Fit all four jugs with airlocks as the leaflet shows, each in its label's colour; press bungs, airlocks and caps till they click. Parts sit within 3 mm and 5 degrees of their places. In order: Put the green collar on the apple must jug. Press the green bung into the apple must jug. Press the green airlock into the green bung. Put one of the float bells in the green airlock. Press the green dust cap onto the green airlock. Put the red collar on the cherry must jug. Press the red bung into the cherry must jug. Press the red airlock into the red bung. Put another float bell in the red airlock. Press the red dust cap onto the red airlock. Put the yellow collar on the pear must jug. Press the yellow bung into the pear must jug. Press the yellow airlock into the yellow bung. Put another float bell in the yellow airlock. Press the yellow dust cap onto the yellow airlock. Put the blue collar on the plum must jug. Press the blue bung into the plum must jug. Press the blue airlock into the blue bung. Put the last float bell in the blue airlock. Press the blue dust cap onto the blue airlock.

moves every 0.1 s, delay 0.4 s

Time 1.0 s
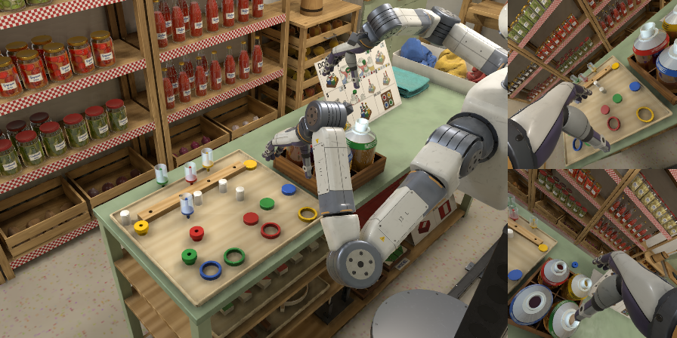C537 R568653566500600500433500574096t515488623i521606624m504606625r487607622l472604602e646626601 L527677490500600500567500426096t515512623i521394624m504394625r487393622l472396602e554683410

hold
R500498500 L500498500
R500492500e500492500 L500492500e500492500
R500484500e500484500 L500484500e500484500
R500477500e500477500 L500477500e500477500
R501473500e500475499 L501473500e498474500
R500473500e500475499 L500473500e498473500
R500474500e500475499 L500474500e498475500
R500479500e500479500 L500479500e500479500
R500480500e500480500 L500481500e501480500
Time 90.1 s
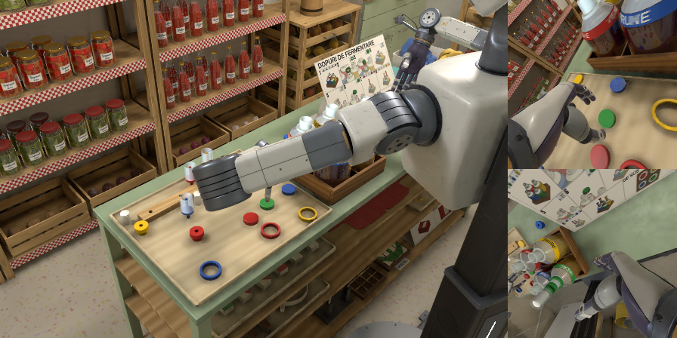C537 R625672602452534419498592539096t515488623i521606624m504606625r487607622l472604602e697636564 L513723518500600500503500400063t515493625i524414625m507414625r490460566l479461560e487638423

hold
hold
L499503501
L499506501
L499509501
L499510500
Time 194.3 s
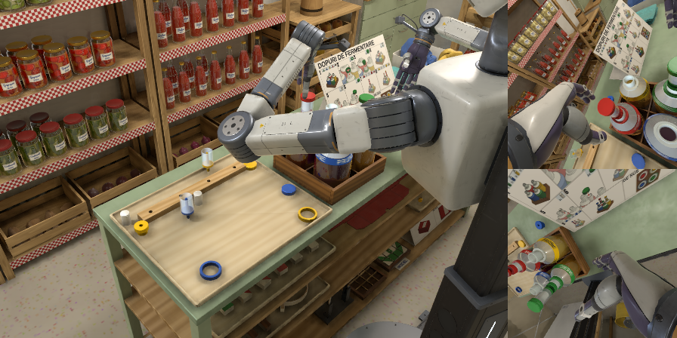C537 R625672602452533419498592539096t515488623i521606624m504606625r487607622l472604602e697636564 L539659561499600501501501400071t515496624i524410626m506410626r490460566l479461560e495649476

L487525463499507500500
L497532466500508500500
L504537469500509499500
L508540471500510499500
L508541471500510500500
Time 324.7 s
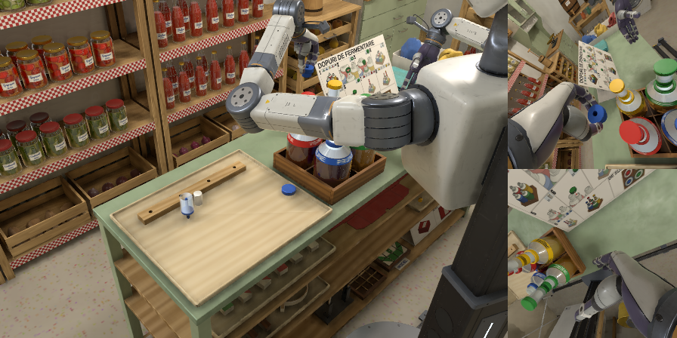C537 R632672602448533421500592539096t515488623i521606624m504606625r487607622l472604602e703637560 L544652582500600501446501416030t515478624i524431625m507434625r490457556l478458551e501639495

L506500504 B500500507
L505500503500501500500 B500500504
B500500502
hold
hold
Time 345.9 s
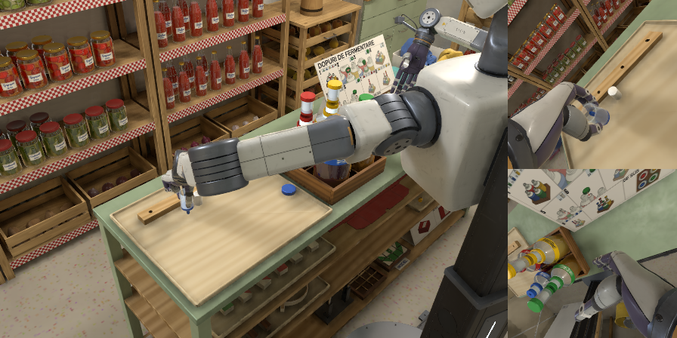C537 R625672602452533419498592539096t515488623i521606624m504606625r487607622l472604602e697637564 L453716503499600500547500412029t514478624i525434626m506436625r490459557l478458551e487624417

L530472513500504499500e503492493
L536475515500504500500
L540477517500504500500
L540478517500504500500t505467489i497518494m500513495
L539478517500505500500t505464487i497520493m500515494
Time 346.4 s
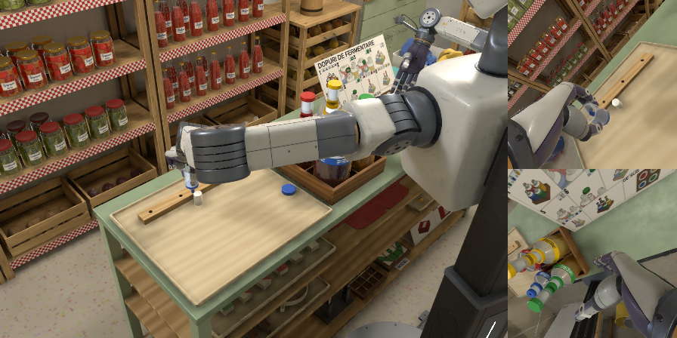C537 R625672602452533419498592539096t515488623i521606624m504606625r487607622l472604602e697637564 L459697505500600500544500410029t514478624i525434626m506436625r490457556l478458551e488613412

L540478517500505499500t506461485i496522492m499516493
L539479517500505499500
L540480517500505499500t505465488i496520493m499515494
L542481517500505500500t505461485i497522492m500516493
L544483515500506500500
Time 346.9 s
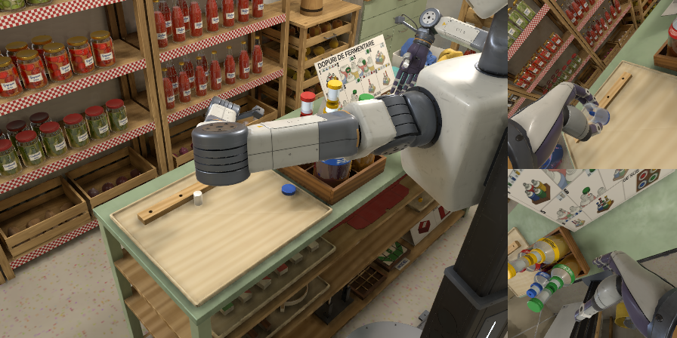C537 R625672602452533419498592539096t515488623i521606624m504606625r487607622l472604602e697637564 L479685513499600500537500407028t514478624i525434625m507435625r490457556l478458551e489613411

L544484514500506500500
L544485514500506500500
L544486515500506499500
L542486515500507499500e495524532
L542486515500507500500
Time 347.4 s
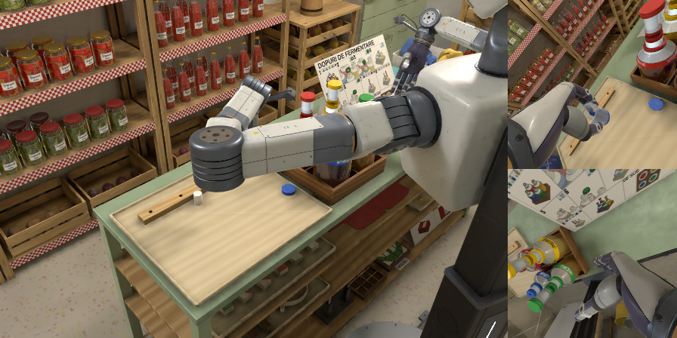C537 R625672602452533419498592539096t515488623i521606624m504606625r487607622l472604602e697637564 L500676521499600500529500404028t515478624i524434626m506436625r490457556l478458551e487619416

L543486515500506500500t504468489i497519493m499513494
L544486514499506500500t504472492i497517495m499511496
L544487514499506500500t504470490i497518494m499512495
L544489515500506500500
L544492517500505500500t504472491i498517494m500511495e509515555
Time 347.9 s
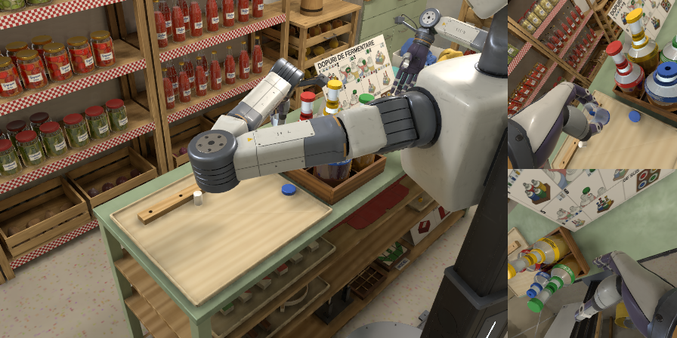C537 R625672602452534419499592539096t515488623i521606624m504606625r487607622l472604602e697637564 L522669528500600501518501402028t515478624i524434626m507436625r490457556l478458551e484631430

L545494518499505500500
L545496519499504500500m500511496
L544500520500504500500
L538504519500503500500
L529511516
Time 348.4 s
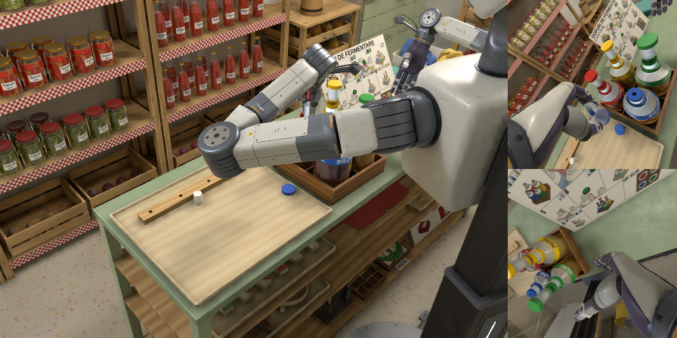C537 R625672602452534419498592539096t515488623i521606624m504606625r487607622l472604602e697637564 L544663535500600500509500400029t515478624i524433626m506436625r490457556l478458551e486642455

L518516511
L508517505
L503515502
hold
L500504500
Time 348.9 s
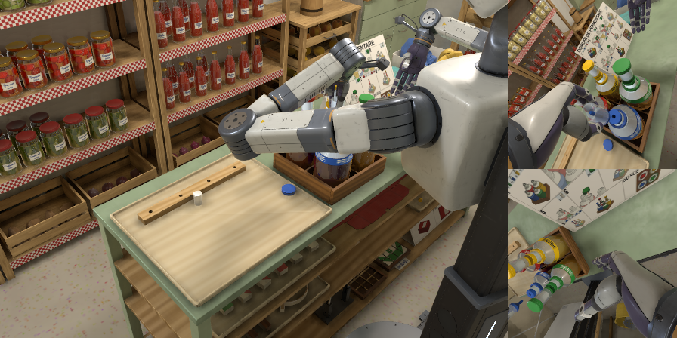C537 R625672602452533419498592539096t515488623i521606624m504606625r487607622l472604602e697637564 L563665544499600499504499400029t515478624i524433625m506436625r490457556l478458551e496648480

hold
hold
Lt502472492
hold
hold
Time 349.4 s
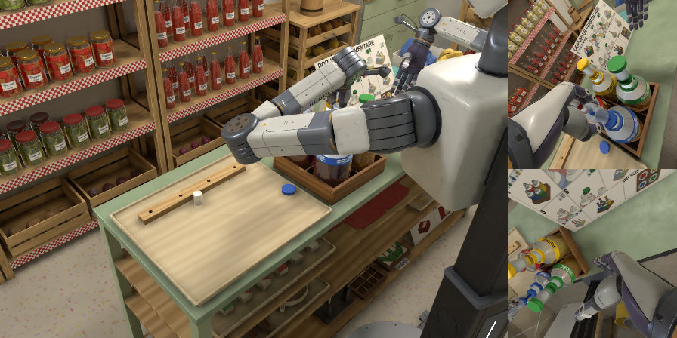C537 R625672602452533419498592539096t515488623i521606624m504606625r487607622l472604602e697637564 L564670545500600499504499400029t515478624i524433625m506436625r490457556l478458551e498651480

L500500500501500501500
L500500500501500502500
L501500500501500502500
L501501500501500502500
L501502500
L501503500
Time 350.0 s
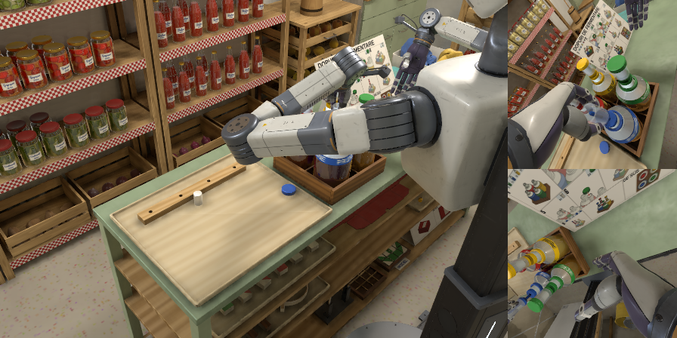C537 R625672602452533419498592539096t515488623i521606624m504606625r487607622l472604602e697637564 L564670545499600500504500400029t514478624i524434625m506436625r490457556l478458551e498651480

L500503500
L500503500
L499503500
L500504500t505471492
L500504500
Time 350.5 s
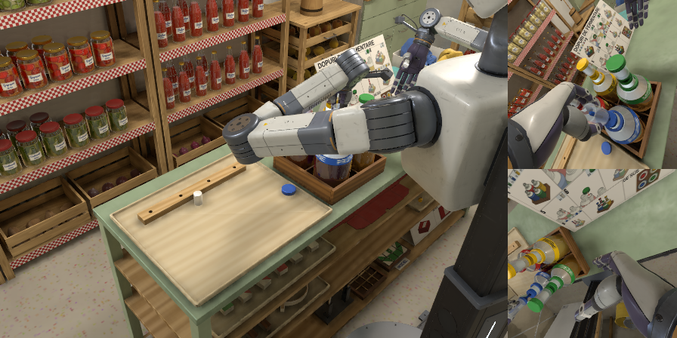C537 R625672602452533419498592539096t515488623i521606624m504606625r487607622l472604602e697637564 L565671545497600501504501400029t514478624i524434625m506436625r490457556l478458551e499651481

L500503500
L500502500
hold
hold
hold
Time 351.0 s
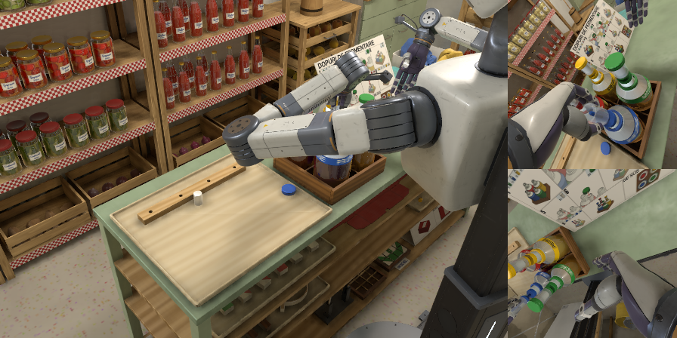C537 R625672602452533419498592539096t515488623i521606624m504606625r487607622l472604602e697637564 L565673545497600501504501400029t515478624i524434625m506436625r490457556l478458551e499652480

L500501500
L501502500
hold
L500502500
L500502501
L500503501
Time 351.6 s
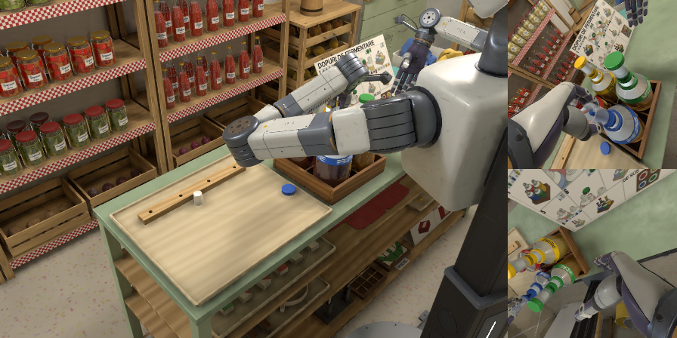C537 R625672602452533419498592539096t515488623i521606624m504606625r487607622l472604602e697637564 L565673544497600501504501400029t515478625i524434625m506436625r490457556l478458551e499653480

L500503500
L500503500
L500502500
L500502501
L500502500
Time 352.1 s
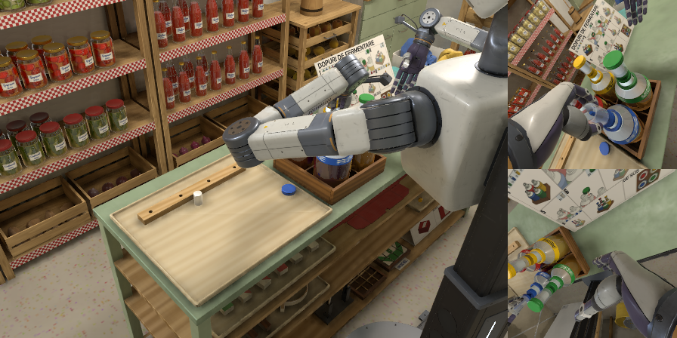C537 R625672602452533419498592539096t515488623i521606624m504606625r487607622l472604602e697637564 L565674545497600501504501400029t515478625i524434625m506436625r490457556l478458551e499653480

L500503500
L500504500t503468489i497519493m499511495
Lt504464487i497521493m499513495
L500504500t505461484i497522491m499515493
L500505500
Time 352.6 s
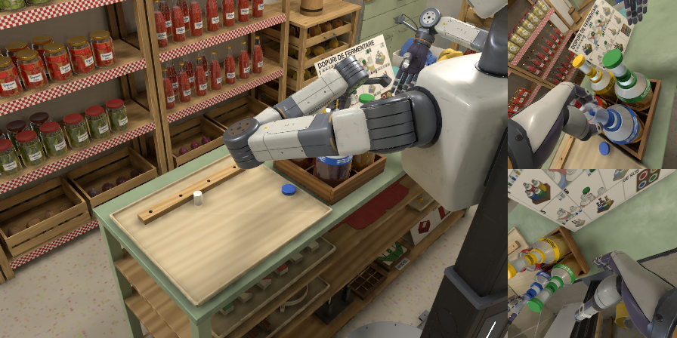C537 R625672602452534419498592539096t515488623i521606624m504606625r487607622l472604602e697637564 L565675545497600501504501400029t515478625i524434625m506436625r490457556l478458551e499654479

L500506500t505461485
L500506500
L500507500
L500508500
hold
hold
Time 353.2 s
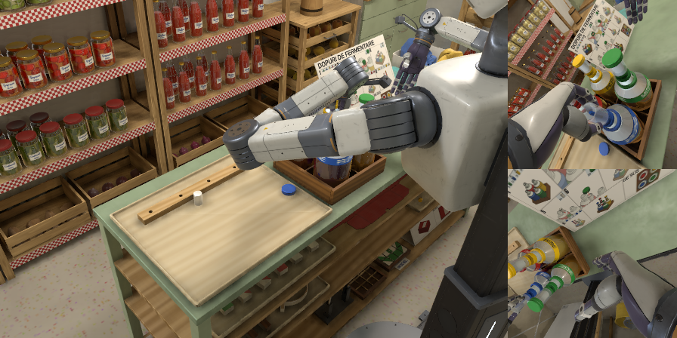C537 R625672602452534419498592539096t515488623i521606624m504606625r487607622l472604602e697637564 L565676545497600502504502400028t515478624i525434625m505436625r490457556l478458551e499654479

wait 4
Li496522492m500514495
L500506500
L500504500
L500503500
L500501500
L500500501
L500499501
L500498500
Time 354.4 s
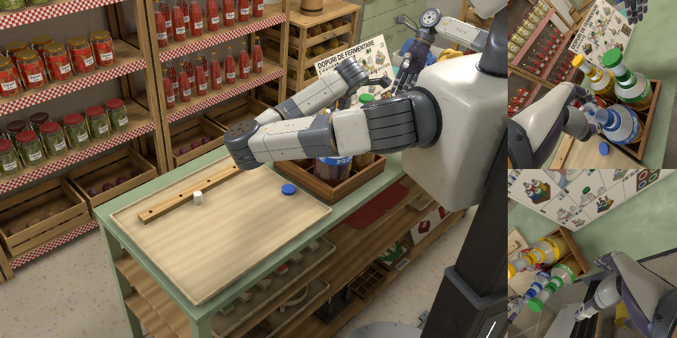C537 R625672602452534419498592539096t515488623i521606624m504606625r487607622l472604602e697637564 L565676545497600501504502400028t514478624i525434625m505436625r490457556l478458551e499654479

Lt506464487i496522492m500513494
Lt505470491i496519494m500510496
L500498500t505467489i496521493m500512495
L500497500t505463486i497523491m500514494
Lt506461485
hold
